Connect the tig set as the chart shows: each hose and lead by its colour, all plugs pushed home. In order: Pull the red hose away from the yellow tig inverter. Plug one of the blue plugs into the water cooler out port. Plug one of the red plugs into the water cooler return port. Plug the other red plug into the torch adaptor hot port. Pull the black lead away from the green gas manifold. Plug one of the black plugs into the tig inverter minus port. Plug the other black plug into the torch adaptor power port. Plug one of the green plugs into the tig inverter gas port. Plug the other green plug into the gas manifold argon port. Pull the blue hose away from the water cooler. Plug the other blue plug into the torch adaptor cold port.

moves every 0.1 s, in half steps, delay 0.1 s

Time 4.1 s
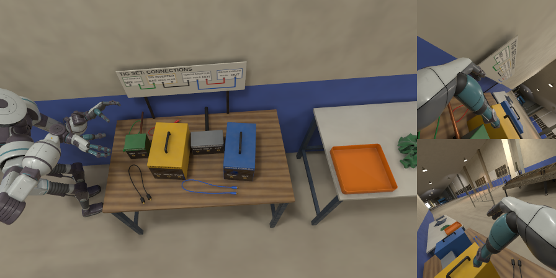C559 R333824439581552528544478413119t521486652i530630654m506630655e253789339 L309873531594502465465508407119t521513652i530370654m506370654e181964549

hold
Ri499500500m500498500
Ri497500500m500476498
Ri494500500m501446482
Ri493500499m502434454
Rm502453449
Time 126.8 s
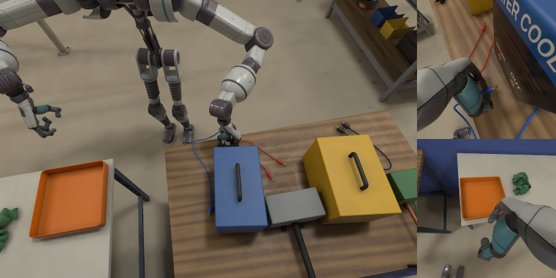C562 R314716393538588528467541415030t524523634i524593636m509554593e233656495 L507775383458587474410456497002t526459633i527429636m509444578e554707500

L499498476496504505500t501486494
L499500489t501490496i501509495
hold
hold
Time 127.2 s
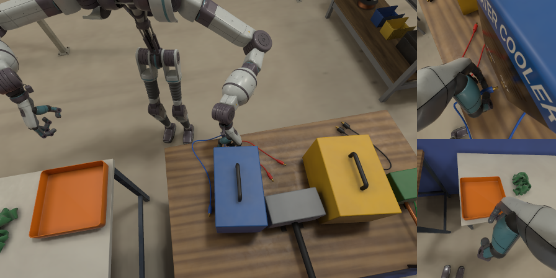C562 R314716393538588528467541415030t524523634i524593636m509554593e233656495 L506775378454585474412453501002t525459634i528429636m509444578e553709498

hold
hold
hold
hold
L501500498
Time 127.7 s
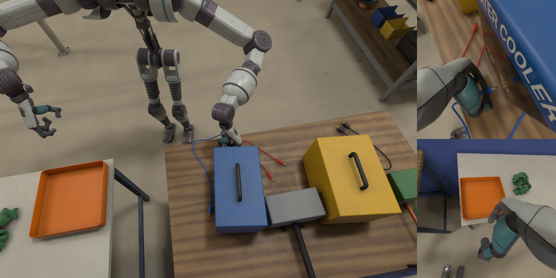C562 R314716393538588528467541415030t524523634i524593636m509554593e233656495 L506775378454585473412453501002t525459634i527429636m509444578e553709498

L502500494
L502502491
L502504491
L502504491
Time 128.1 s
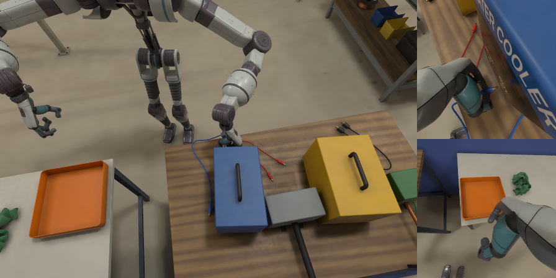C562 R314716393538588528467541415030t524523634i524593636m509554593e233656495 L507775377454585473412453501002t525459634i527429636m509444578e552710497

L503502490
L501500488
L500500490
L497500490503498500500
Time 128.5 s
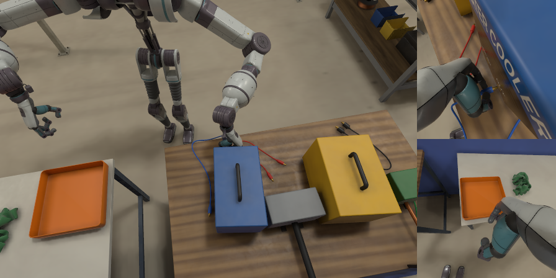C562 R314716393538588528467541415030t524523634i524593636m509554593e233656495 L507775375454585473412453501002t525459634i527429636m509444578e552711496

L498498493504494501500
L495496493504490501500t501489495i502511494
L497498490503492500500t502487494i503513493
L497500488503496500500t503485493i503515492
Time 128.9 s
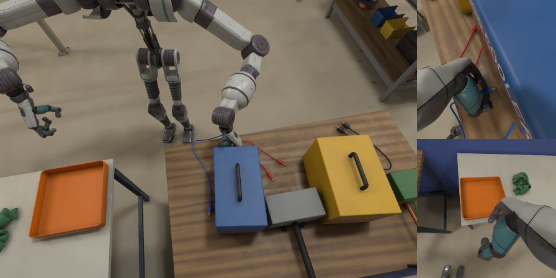C562 R314716393538588528467541415030t524523634i524593636m509554593e233656495 L506775374455585474412452495002t525458633i527429636m509444578e550712494

L498500499500500500500t503483491i503517490
hold
hold
Li500518489
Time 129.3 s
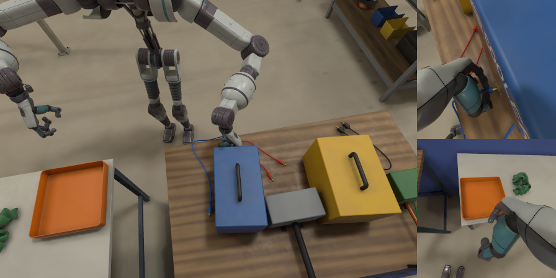C562 R314716393538588528467541415030t524523634i524593636m509554593e233656495 L507775374456586474412453494001t525458633i532429636m509444578e549713493

L498496499500500500500i499518489
hold
Lt503485493i503514492
L498500499501498498500t503489495i502511494m500500499
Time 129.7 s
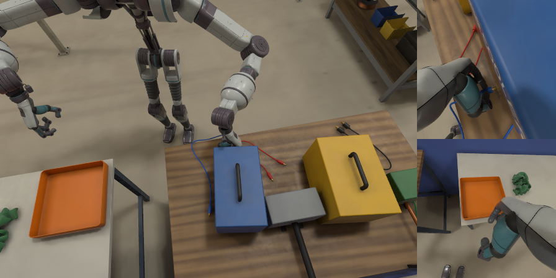C562 R314716393538588528467541415030t524523634i524593636m509554593e233656495 L506775373455586474412453494002t524458633i527429636m509444578e549713493

L498500496t503491496i502510495
L498500493503498500500m500501500
L499500494t502490496m500500501
L501500493t502488495i502511494m500500501
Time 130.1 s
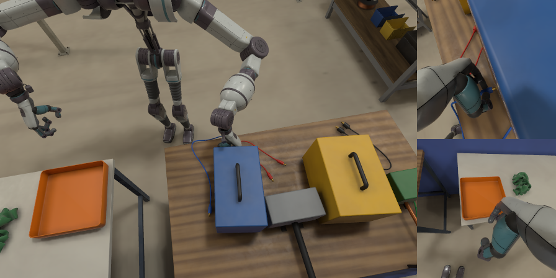C562 R314716393538588528467541415030t524523634i524593636m509554593e233656495 L506775373456586474412453492002t525459633i527429636m509444577e549714492

L500500490t503486493i503513492
Lt503484492i503515491
Lt504482492i503517490
Lt504480490i503519488
